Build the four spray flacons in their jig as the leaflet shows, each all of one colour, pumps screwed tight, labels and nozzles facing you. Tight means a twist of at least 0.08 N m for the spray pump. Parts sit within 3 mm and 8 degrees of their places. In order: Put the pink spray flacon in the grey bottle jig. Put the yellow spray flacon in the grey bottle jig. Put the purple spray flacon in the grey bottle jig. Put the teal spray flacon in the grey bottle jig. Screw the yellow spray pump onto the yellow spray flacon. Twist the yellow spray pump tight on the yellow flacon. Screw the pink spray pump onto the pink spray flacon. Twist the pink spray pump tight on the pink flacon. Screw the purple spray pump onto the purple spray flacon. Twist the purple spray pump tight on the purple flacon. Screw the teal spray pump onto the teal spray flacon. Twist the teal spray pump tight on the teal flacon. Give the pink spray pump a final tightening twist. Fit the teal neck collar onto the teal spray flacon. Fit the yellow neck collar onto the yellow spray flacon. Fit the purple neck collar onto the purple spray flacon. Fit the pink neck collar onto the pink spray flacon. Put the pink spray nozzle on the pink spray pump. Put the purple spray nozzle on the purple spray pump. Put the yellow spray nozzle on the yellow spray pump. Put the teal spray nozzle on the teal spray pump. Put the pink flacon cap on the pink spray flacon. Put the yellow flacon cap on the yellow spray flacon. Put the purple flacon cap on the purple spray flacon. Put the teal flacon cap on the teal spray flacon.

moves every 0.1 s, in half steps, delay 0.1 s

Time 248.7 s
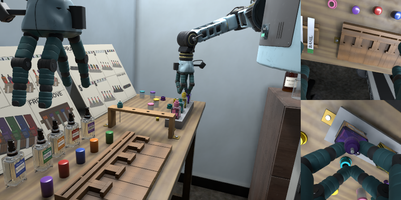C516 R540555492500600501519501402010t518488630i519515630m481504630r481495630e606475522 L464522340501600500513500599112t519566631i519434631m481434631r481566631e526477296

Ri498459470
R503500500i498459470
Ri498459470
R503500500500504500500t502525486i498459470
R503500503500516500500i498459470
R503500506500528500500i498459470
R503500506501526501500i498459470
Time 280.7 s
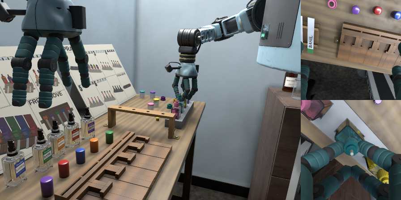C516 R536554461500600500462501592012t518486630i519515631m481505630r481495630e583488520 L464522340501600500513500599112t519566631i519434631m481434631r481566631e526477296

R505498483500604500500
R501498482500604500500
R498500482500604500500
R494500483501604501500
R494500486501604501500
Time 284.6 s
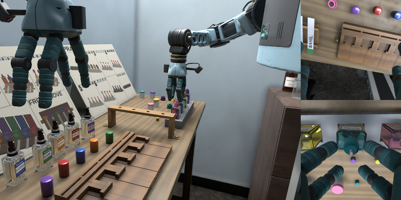C516 R528554461500600500467501406031t518476631i519524631m481519631r481481631e579495517 L464522340501600500513500599112t519566631i519434631m481434631r481566631e526477296

hold
Rr500499500
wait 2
R501498496500478500500
R501500490500452500500
R502500486500416500500
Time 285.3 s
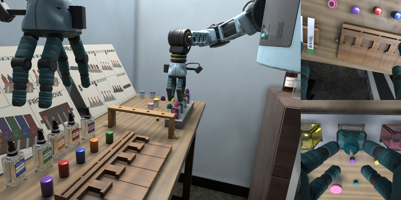C516 R528554460500600500473500404027t518478631i519522631m481521631r481478631e579495517 L464521340501600500513500599112t519566631i519434631m481434631r481566631e526477296

R504500481500388500500
R505498480500370500500
R509498478500362500500e483496495
R512498481500360500500
R518498484500358500500
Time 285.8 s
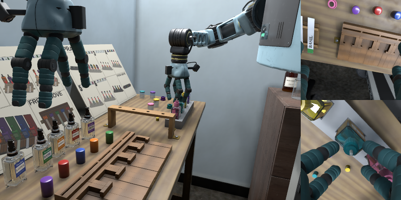C516 R528554457500600501552500414027t518478631i519522631m481522631r481478631e576496516 L464521340501600500513500599112t519566631i519434631m481434631r481566631e526477296

R521498486500358500500
R524498492499358501500
R525500496499360501500
R524500500500360500500
R523500505500360500500
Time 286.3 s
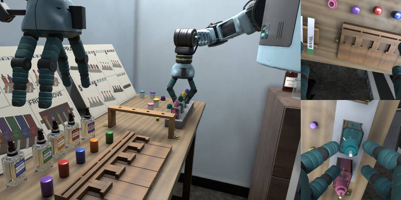C516 R532554455499600500600501498027t518478631i519522631m481522631r481478631e576494517 L464522340501600500513500599112t519566631i519434631m481434631r481566631e526476296

R522500509500360500500
R519500512500358500500
R518498513500358500500
R515500516500358500500
R512500519500360500500
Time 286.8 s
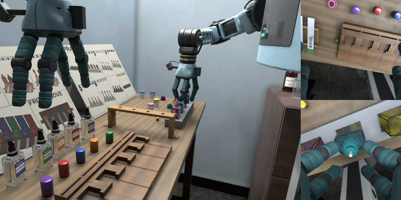C516 R536554457500600500555501583027t518478631i519522631m481522631r481478631e580492518 L464521340501600500513500599112t519566631i519434631m481434631r481566631e526476296

R507500522500360500500
R501500523500360500500e514480508
R495500523500358500500
R494498521500358500500
R491498519500358500500
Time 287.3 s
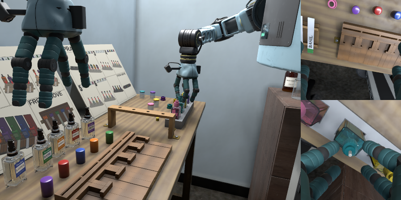C516 R536554461500600500460500591027t518478631i519522631m481522631r481478631e583488520 L464521340501600500513500599112t519566631i519434631m481434631r481566631e526476296

R486500515500360500500
R482500511500360500500
R480500506500358500500
R479500502500358500500
R480500498500362500500
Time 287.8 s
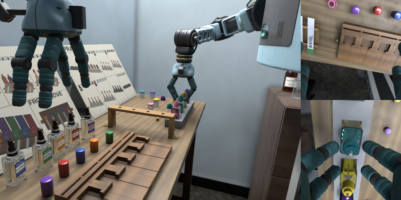C516 R533554464501600500401501515027t518478631i519522631m481522631r481478631e584488520 L464521340501600500513500599112t519566631i519434631m481434631r481566631e526476296

R484500496500382500500
R488500495500406500500
R493500496500442500500
R497498497500470500500
hold
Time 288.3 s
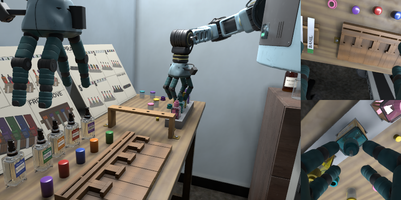C516 R530555463501600500415501447027t518478631i519522631m481522631r481478631e581489519 L464522340501600500513500599112t519566631i519434631m481434631r481566631e526476296

hold
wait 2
Rt500504500i500495500m500496500r500505500
hold
Rt500504500i500495500m500496500r500505500
Rt500504500i500495500m500496500r500505500
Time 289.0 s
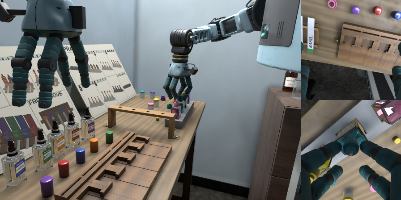C516 R530554463501600500416501445020t518482631i519518631m481519631r481482631e580489519 L464521340501600500513500599112t519566631i519434631m481434631r481566631e526476296

Rt500504500i500495500m500496500r500505500
Rt501504500i500499500m500496500r500505500
Rt501499500m500496500r500505500
Rm500496500r500505500
Rt500499500m500496500r500505500
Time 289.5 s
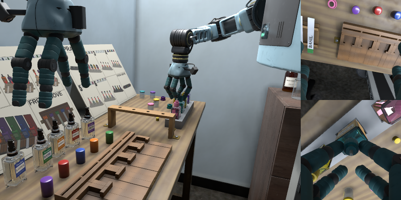C516 R530554463501600500416501445017t519484631i519517632m481513631r481488631e580489519 L464521340501600500513500599112t519566631i519434631m481434631r481566631e526476296

Rm500496500r500505500
Rm500496500r500505500
Rm500496500r500504500
Rm500496501
Rm500495500
Rt500505498i500491497m500494497r500508496
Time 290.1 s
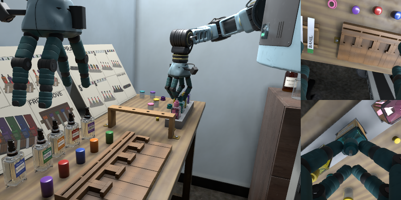C516 R530554463501600500416501445017t519483631i519517632m481508632r481494632e580489519 L464521340501600500513500599112t519566631i519434631m481434631r481566631e526476296

Rt500510496i500484494m500487493r500515492
R503500500499502501500t500513495i500479491m500482490r500520489
R504500501499516501500m500483490
R506500503500534500500m500483490
R510500504500558500500e504494501
R513498504500578500500
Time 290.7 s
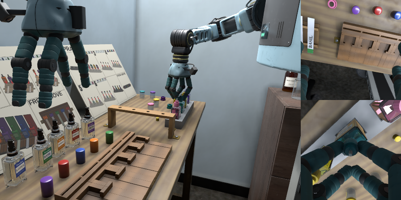C516 R530555463501600500413500452013t519485630i519515631m481506631r481496631e581488519 L464521340501600500513500599112t519566631i519434631m481434631r481566631e526476296

R516498501500592500500
R518498501500598500500
R517498499500598500500
R517498497500598500500
R517498494500598500500
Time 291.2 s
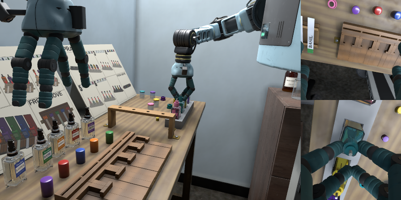C516 R532555464501600500401501511013t519485630i519514631m481506630r481496631e583488520 L464522340501600500513500599112t519566631i519434631m481434631r481566631e526476296

R515498492500600500500
R515498489500600500500
R514498488500600500500
R512500487500598500500
R511500485500598500500
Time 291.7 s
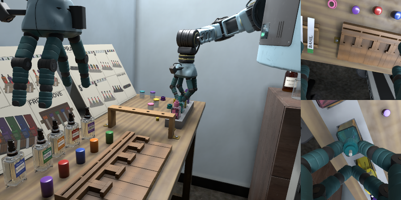C516 R535554462500600499432501573013t519485630i519514631m481506630r481496631e584488520 L464521340501600500513500599112t519566631i519434631m481434631r481566631e526476296

R508500486500600500500e489502498
R506500484500600500500
R504498484500600500500
R502498486500598500500
R499498486500598500500
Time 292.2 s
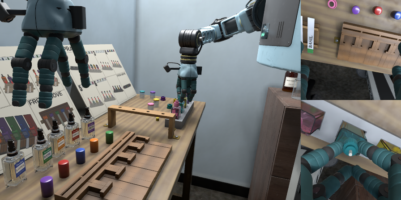C516 R537555459500600499495501600013t519485630i519514631m481506630r481496631e582489519 L464522340501600500513500599112t519566631i519434631m481434631r481566631e526476296

R497498486500600500500
R495498485500600500500
R492498485500600500500
R491498486500598500500
R490498488501598501500
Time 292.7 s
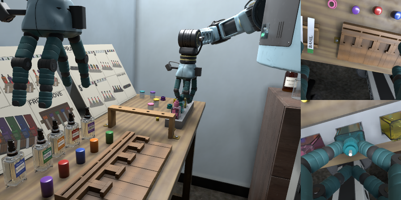C516 R536554456500600499561500579013t519485630i519514631m481506630r481496631e580492518 L464521340501600500513500599112t519566631i519434631m481434631r481566631e526476296

R490500490501600501500
R490500493500600500500e486506495
R487500496500600500500
R487500499500596500500
R487500499500582500500
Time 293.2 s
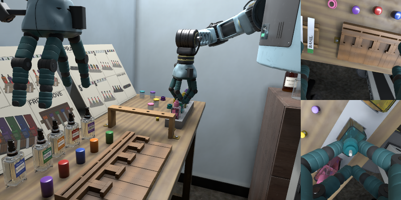C516 R533555454500600500598500520013t519485630i519514631m481506630r481496631e577494517 L464522340501600500513500599112t519566631i519434631m481434631r481566631e526477296

R492500500500566500500
R494500500500540500500
R499500501501520501500
hold
hold
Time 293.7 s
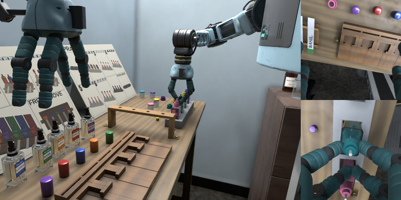C516 R531555454500600500597500478013t519485630i519514631m481506630r481496631e576495516 L464521340501600500513500599112t519566631i519434631m481434631r481566631e526477296

hold
hold
R499498501500516500500
R496500502500530500500
R497500500500528500500
hold
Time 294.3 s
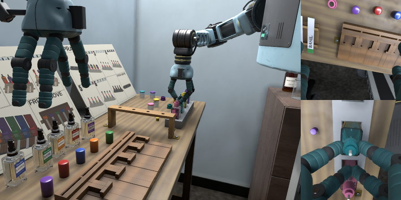C516 R531555455500600501596500470013t519485630i519514631m481506630r481496631e575495516 L464521340501600500513500599112t519566631i519434631m481434631r481566631e526477296

hold
hold
hold
R499498501499516501500
R497498503499530501500
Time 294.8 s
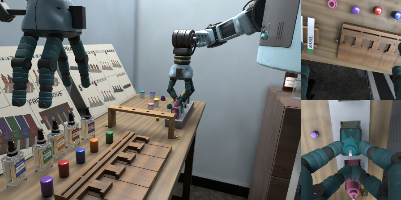C516 R530555455500600501593500463013t519485630i519514631m481506630r481496631e575496516 L464522340501600500513500599112t519566631i519434631m481434631r481566631e526477296

R497498503500528500500
hold
hold
hold
hold
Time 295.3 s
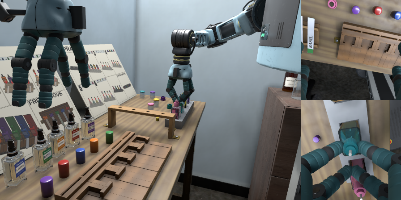C516 R530555455500600500587500451013t519485630i519514631m481506630r481496631e575496516 L464522340501600500513500599112t519566631i519434631m481434631r481566631e526477296

R499498501500516500500
R497498503500530500500
R497498503500528500500
hold
Rt500509496i500483492m500486492r500516491
Rt500511496i500481491m500484491r500517490
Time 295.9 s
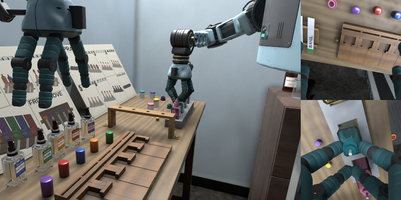C516 R529555455500600500580500440013t518485630i519515631m481506630r481496631e575496516 L464521340501600500513500599112t519566631i519434631m481434631r481566631e526477296

Ri500479491m500483491r500518490
Ri500479490
Rt501518491i500469482m500473482r500528481
Rt501526485i500459471m500463471r500537469
Rt501527485i500459470m500463470r500537468
Rt500526486i500458469r500537468
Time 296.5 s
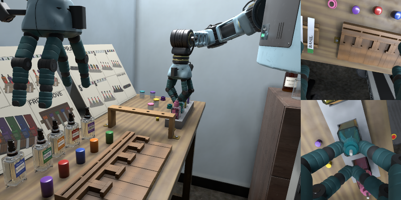C516 R529555455500600500580500440012t518486630i519515631m481506630r481497630e575496516 L464521340501600500513500599112t519566631i519434631m481434631r481566631e526477296

hold
Rt500525486
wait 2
R499498501500518503500
R497498503501530501500
R497498503501530501500
hold
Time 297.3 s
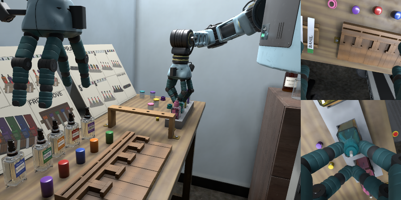C516 R529555456501600500574500433013t518486630i519515631m481506630r481497630e576496516 L464521340501600500513500599112t519566631i519434631m481434631r481566631e526477296

hold
R499500501
Rt501525487i499457468
hold
R499500501500508503500
R496500502500524503500
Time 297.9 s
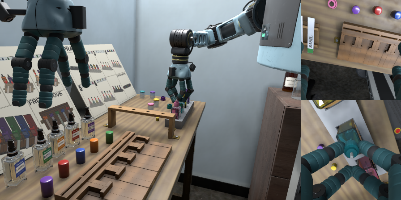C516 R529555456501600500570499429012t519487629i519516631m481506630r481497630e576496516 L464521340500600500513500599112t519566631i519434631m481434631r481566631e526477296

R496500502500530503500
R496500502
hold
hold
Rt500526485i500458469
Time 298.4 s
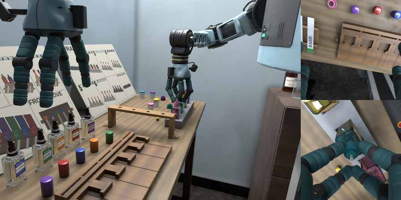C516 R529555456501600500561499421012t519487629i519515631m481506630r481497630e576496516 L464521340500600500513500599112t519566631i519434631m481434631r481566631e526477296

hold
Rt500525485i500459470
Rt500518491i500467480m500473481r500526480
Rt500503498i500488494m500496495r500502495
Rt500492502i500504500m500513501r500484501
Rt500490502i500506499m500516501r500482501
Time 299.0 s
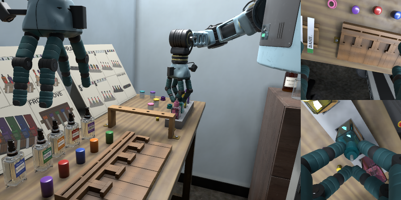C516 R528555456501600500560499420013t518486629i519516631m481507629r481495629e576496516 L464521340501600500513500599112t519566631i519434631m481434631r481566631e526477296

R500500497501502501500t500490502i500507500m500514502
Rt500495501
Rt500499500i500502500
Rt500501500
Ri500499500
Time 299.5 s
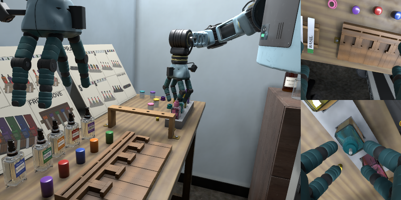C516 R528555456500600500560500420030t518477631i519523631m481522631r481478631e575497516 L464521340501600500513500599112t519566631i519434631m481434631r481566631e526477296

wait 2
R503500503t500505500i500495500m500496500r500504500
hold
Rt500505500m500496500r500504500
Rt500505500i500495500m500496500r500504500
Rt500505500i500501500m500496500r500504500
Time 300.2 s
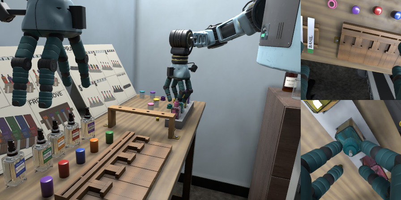C516 R528555456500600500560500420020t518482631i519519631m481518631r481482631e576496516 L464521340501600500513500599112t519566631i519434631m481434631r481566631e526477296

Rt500501500m500496501r500504501
Rm500496500r500504500
Rm500495500r500505500
Rm500494500r500505500
Rr500505500
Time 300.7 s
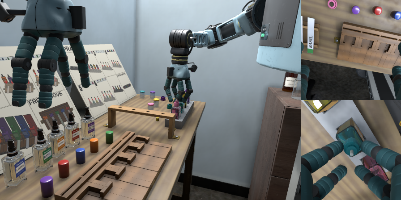C516 R528555456500600500560500420020t518483632i519520631m481512631r481488631e576496516 L464522340501600500513500599112t519566631i519434631m481434631r481566631e526477296

Rm500495500r500505500
Rm500495500r500505500
Rt500502499i500498499m500498499r500501499
Rt500514495i500481493m500483491r500516491
Rt500524488i500467483m500470479r500530479
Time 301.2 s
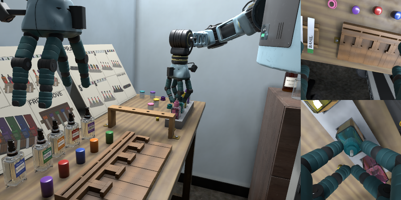C516 R528555456500600500560500420019t518484631i519519631m481507631r481493631e576496516 L464521340501600500513500599112t519566631i519434631m481434631r481566631e526477296

Rt501523488i500467482m500470478r500530479
Rt501526486i500466479m500468475r500532476
Rt501528484i500464477m500465472r500535473
Rt501529483i500463475m500464470r500536470
hold
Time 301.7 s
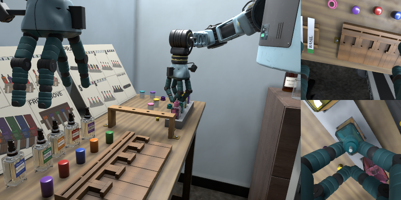C516 R528555456500600500560501420009t518488630i519514629m481504630r481495630e576496516 L464522340501600500513500599112t519566631i519434631m481434631r481566631e526477296

Rt501520489i500471483m500471479r500529479
Rt500507498i500489496m500489495r500511495
Rt500499500i500501500m500501500r500499500
Rt500497500i500503500m500503500r500497500
Rt500495500i500504500m500505500r500495500
Rt500490500i500509500m500514500r500487500
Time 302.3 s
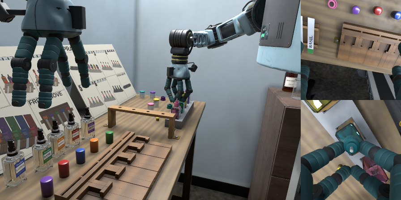C516 R528555456500600500560500420014t518486630i519516630m481507630r481493630e576496516 L464522340501600500513500599112t519566631i519434631m481434631r481566631e526477296

Rt500490501i500511501
Rt500496501i500506501m500511501r500490501
Ri500499501
hold
Rr500498500
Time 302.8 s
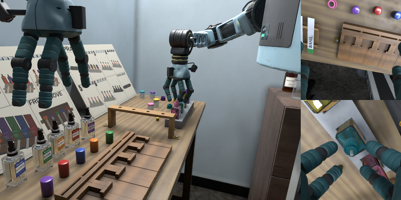C516 R528555456500600500559500420032t518477631i519525631m481521631r481480631e576496516 L464521340501600500513500599112t519566631i519434631m481434631r481566631e526477296

Rm500501500
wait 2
R503498500t501505500i500495500m500494500r500504500
hold
R504500501t500505500i500495500r500504500
Rt500505500i500495500m500494500r500504500
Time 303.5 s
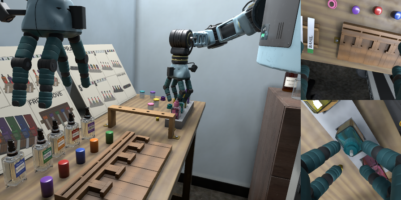C516 R528555456500600500560500420022t519481631i519519631m481518631r481480631e576496516 L464522340501600500513500599112t519566631i519434631m481434631r481566631e526477296

R503500500t500505500i500501500m500494500r500504500
Rt500505500m500494500r500504500
Rt500499500m500494500r500504500
Rm500494500r500504501
Rt500498500m500494500r500504501
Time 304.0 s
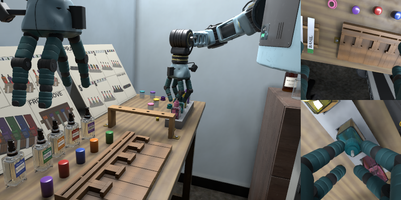C516 R528555456500600501560500420017t519486631i519519631m481510631r481486631e576496516 L464522340501600500513500599112t519566631i519434631m481434631r481566631e526477296

Rr500505500
Rr500506500
Rr500506500
Rt500505499i500493498m500492497r500507497
Rt500514494i500479492m500479488r500519489
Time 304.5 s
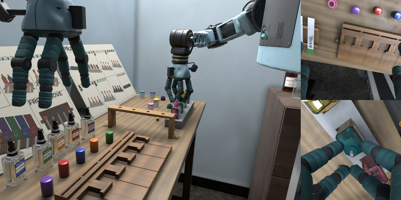C516 R528555456500600501560500420019t519484631i519519631m481506632r481492632e576496516 L464522340501600500513500599112t519566631i519434631m481434631r481566631e526477296

Rt500522489i500468483m500469478r500530479
Rt500522488i500467481m500467475r500532477
Rt500520489m500468476r500531478
Rt500520490
hold
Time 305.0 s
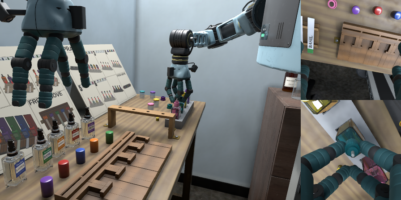C516 R528555456500600500559500420012t519488630i519516630m481503631r481494631e576496516 L464521340501600500513500599112t519566631i519434631m481434631r481566631e526477296

R501498501500504500500
R500498503500516500500
R500498503500528500500
R500500503501526501500
hold
hold
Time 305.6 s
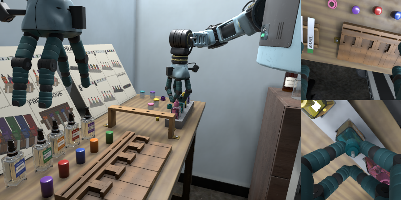C516 R528555457500600501549501413012t519488630i519516630m481503631r481494631e576496516 L464521340501600500513500599112t519566631i519434631m481434631r481566631e526477296

hold
hold
R500498503500516500500
R499498504500528500500
R499498504500528500500
hold
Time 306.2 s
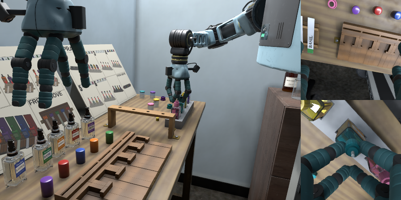C516 R528555457500600501542501409012t518488630i519516630m481503631r481494631e576497516 L464522340501600500513500599112t519566631i519434631m481434631r481566631e526477296

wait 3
Rt500515494i500474487m500475484r500524485
Rt500505498i500491497m500491496r500509496
Rt500499500i500501500m500501500r500499500
R503500500t500497500i500503500m500503500r500497500
Rt500496500i500505500m500505500r500495500
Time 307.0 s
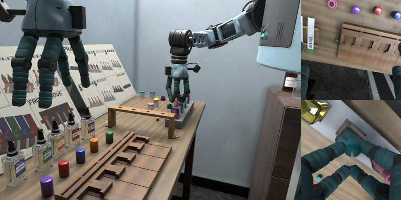C516 R528555457500600501535501406014t518486630i519517631m481504631r481492631e577497516 L464521340501600500513500599112t519566631i519434631m481434631r481566631e526477296

Rt501490500i500509500m500516500r500487500
Rt501491501i500507500
Rt501496501i500504500
Ri500498501
Ri500497500
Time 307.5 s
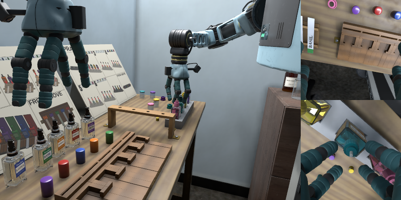C516 R528555458500600501535501406032t519476631i519525631m481519631r481480631e577497516 L464522340501600500513500599112t519566631i519434631m481434631r481566631e526477296

hold
Rm500501500
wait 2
R501488499e499488499 Le499492501
R501474499
R500456497500498500500
R501446493500494500500
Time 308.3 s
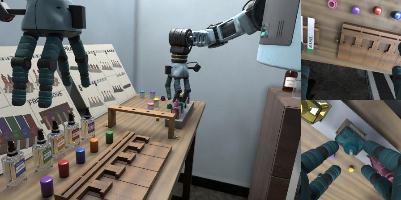C516 R528553457500600501535501406029t519478631i519523631m481522631r481478631e577495516 L464521340501600500513500599112t519566631i519434631m481434631r481566631e526476296

R496454480500482500500
R493472463500470500500
R491488451500460500500
R491496448500456500500
R494500448500454500500
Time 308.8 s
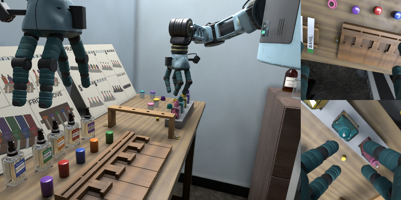C516 R527546453500600501548501412029t519478631i519523631m481522631r481478631e572495514 L464522340501600500513500599112t519566631i519434631m481434631r481566631e526476296

R497500448500454500500
R497500448499454501500
R494502451499456501500
R494510459499464501500
R496518469500474500500
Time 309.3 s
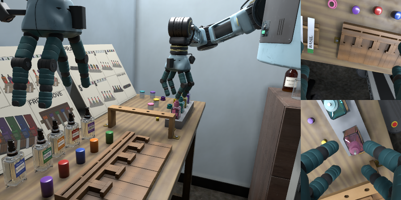C516 R525546442500600501573501432029t519478631i519523631m481522631r481478631e563499508 L464521340501600500513500599112t519566631i519434631m481434631r481566631e526476296

R498522482500484500500
R500520492
R503514497
R503506500
hold
